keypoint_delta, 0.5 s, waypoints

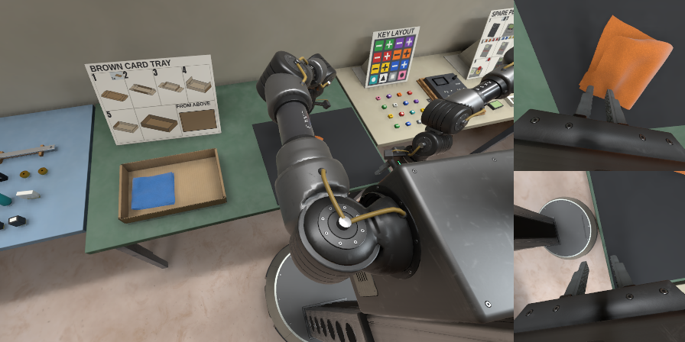R 478 742 389, -20 98 -5, -25 0 97, 41. L 199 775 621, 0 100 -3, -8 -3 -100, 22. Base. Camera 1606, 4 88 48, 100 -4 0

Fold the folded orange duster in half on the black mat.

R500500500 L500498499501500499501501499 B500500500
